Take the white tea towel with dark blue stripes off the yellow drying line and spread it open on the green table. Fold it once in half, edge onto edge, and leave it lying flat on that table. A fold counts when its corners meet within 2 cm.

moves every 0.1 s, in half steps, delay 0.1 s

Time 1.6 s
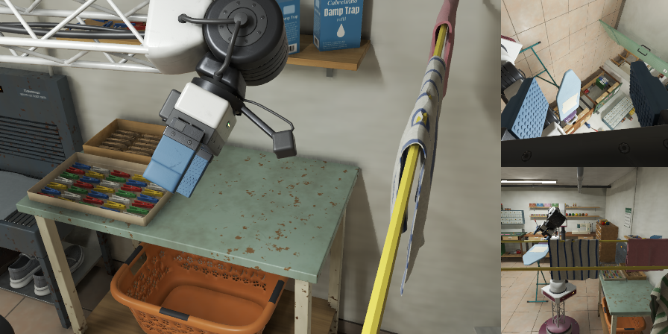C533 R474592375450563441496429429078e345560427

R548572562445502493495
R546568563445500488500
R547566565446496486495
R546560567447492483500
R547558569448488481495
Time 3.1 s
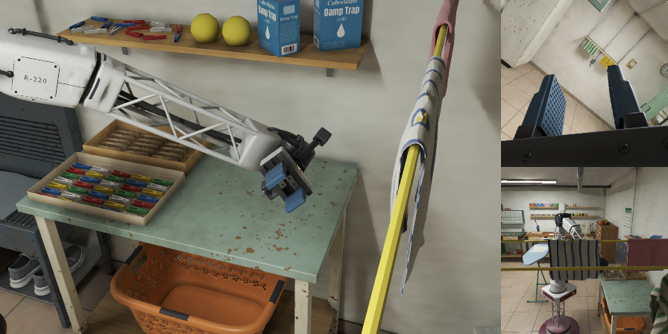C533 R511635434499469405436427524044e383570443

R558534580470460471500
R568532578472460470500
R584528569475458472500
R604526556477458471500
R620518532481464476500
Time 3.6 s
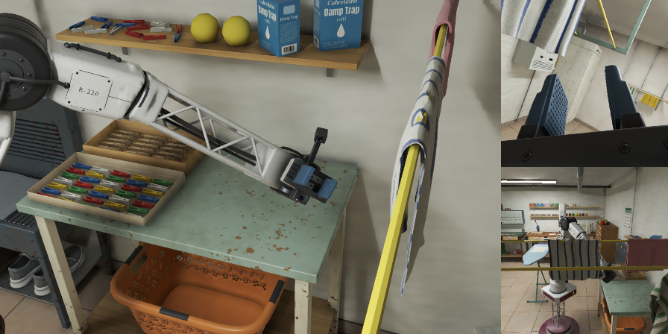C533 R531643454520445419412453510040e402579452

R631516501483474481500
R623510472487484486500
R607508455492494492500
R578504454496498495500
R550504464
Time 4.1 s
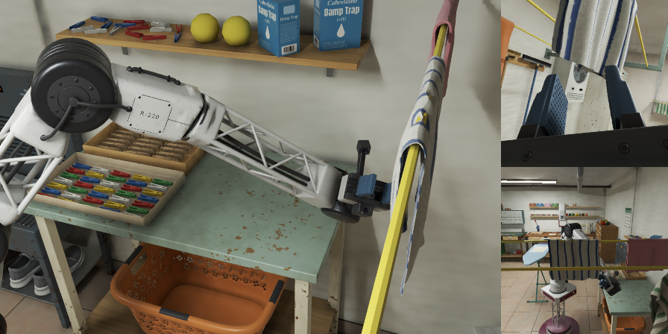C533 R560647448523434428406465502040e424591451

R525500476
hold
R502498495500502500500
hold
hold
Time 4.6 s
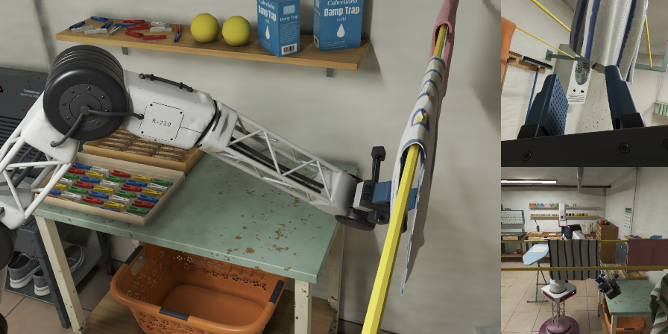C533 R563647445522434428406465502040e426592450

R497496493
R493492483
R485486469
R481480460
R488474471
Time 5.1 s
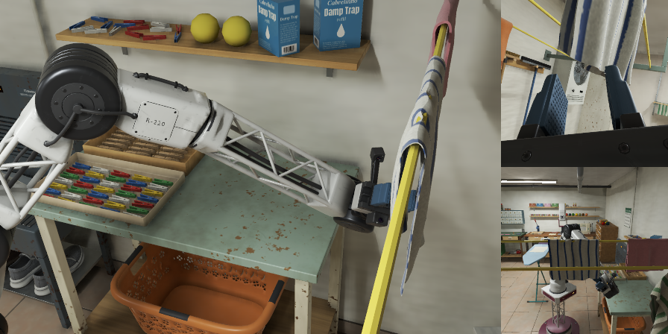C533 R560644440522434428406465502040e422589447

R495470487
R499466498
R502464504
R503466507
R503468507
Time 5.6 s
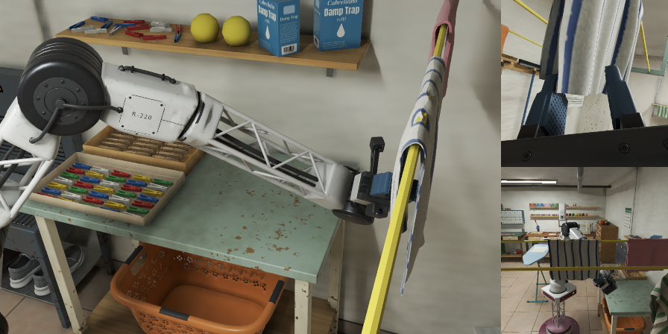C533 R560635439522434428406466502040e418586446

R502478504
R501486502
R501492502
hold
hold
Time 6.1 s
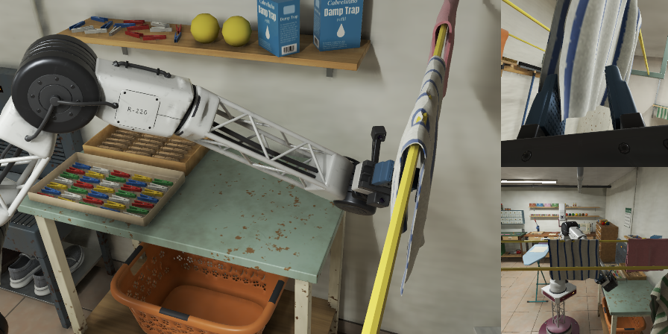C533 R560631439522434428406465502040e417585446

R500502500500500500460
hold
R500500500
hold
hold
hold
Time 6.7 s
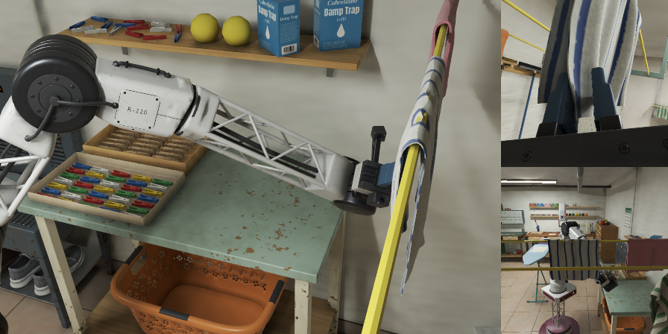C533 R560631439522434428406465502003e417585446

hold
hold
hold
hold
hold
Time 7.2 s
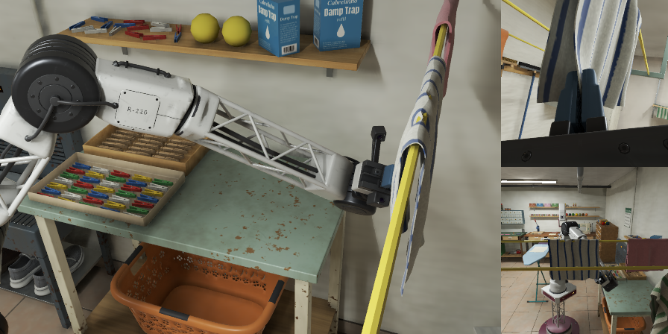C533 R560631439522434428406465502002e417585446

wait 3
R496502502501502506500
R493506503501506513500
R485510506499512522500
R481516510497516529500
R477518512500518535500
R477520512500518537500
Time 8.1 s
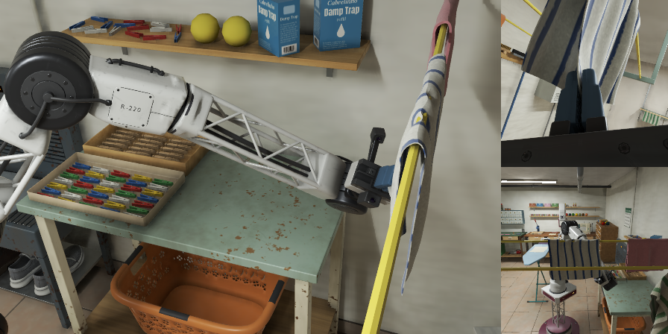C533 R557634441527438426415449511002e413583447

R477518512499518538500
R477518512499520538500
R477520512499520538500
R477520512499520538500
R474520511499520538500
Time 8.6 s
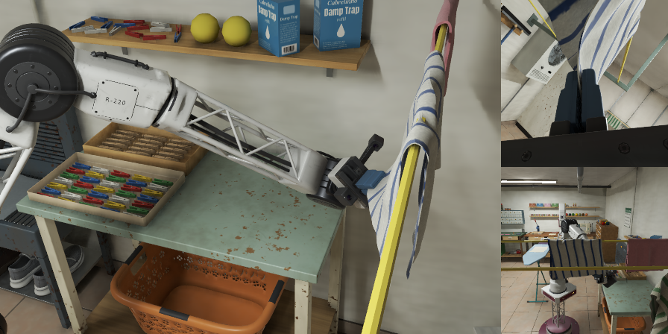C533 R551639444534448421440424525002e407580448

R474520511499520538500
R475520513500518537500
R475526513502516536500
R477536516508514534500
R478548520513510531500
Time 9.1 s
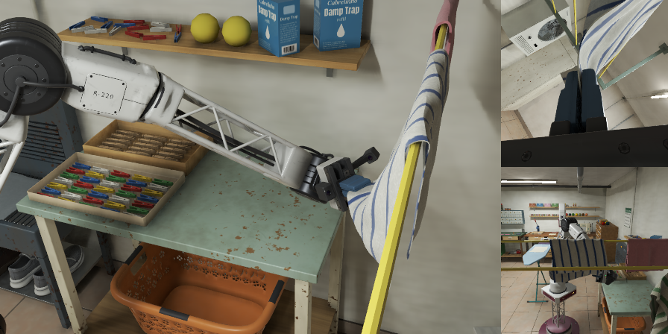C533 R544645447536460416474409532002e402578450

R479562526521506528500e494492516
R478576529527502523500
R479588533533498521500
R481594536538496519500
R481598538540496518500
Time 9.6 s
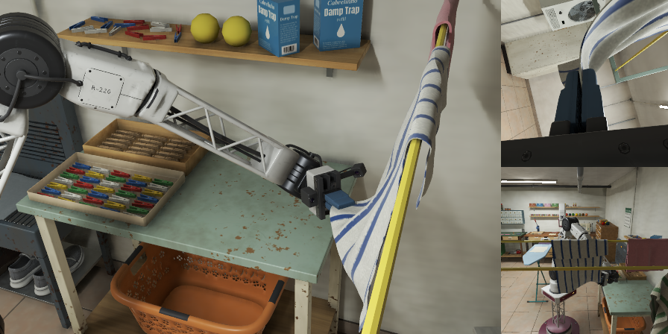C533 R538665455540489409496401511002e401578454

R481598538540496518500
R485596537540496518500
R489596535540496518500
R497596534540498518500
R503594532539498520500
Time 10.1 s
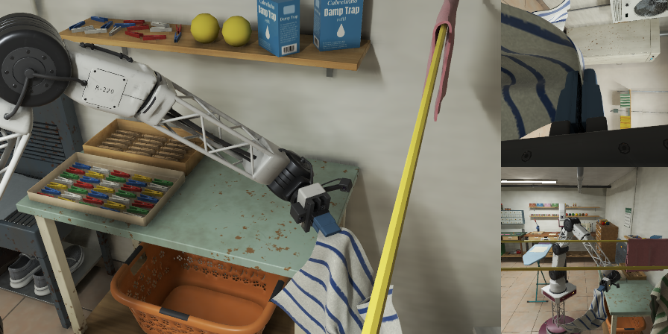C533 R534691465542527413512404475002e402580458

R508592529539498520500
R514590527538498519500
R515588526538498519500
R514580527536498517500
R509560520527498512500
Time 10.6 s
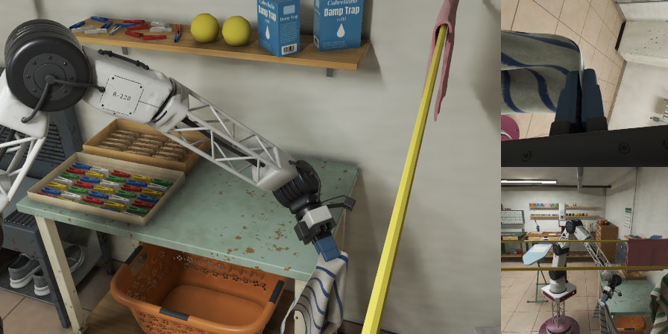C533 R537715473535561429528421445002e410584460

R507538512518498507500
R504518505
hold
hold
hold
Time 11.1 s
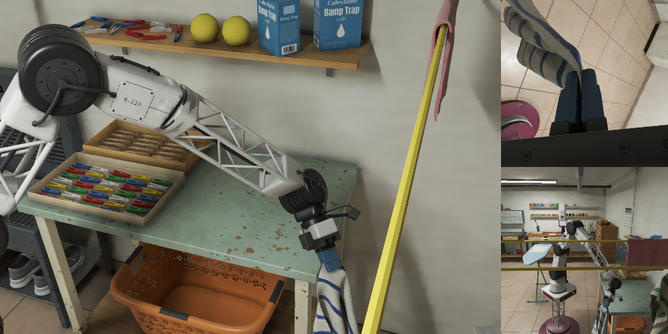C533 R538722475533570437532429437002e412585460

hold
hold
hold
hold
hold
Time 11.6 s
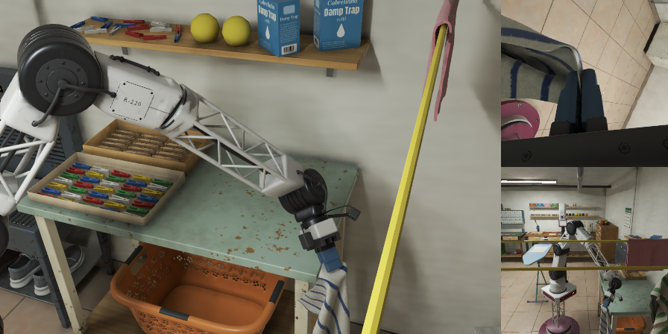C533 R538722475533570437532429437002e412585460

hold
hold
hold
hold
hold
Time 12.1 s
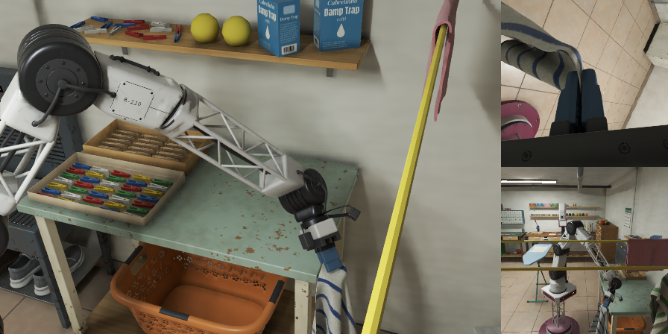C533 R538722475533570437532429437002e412585460

hold
hold
hold
hold
hold
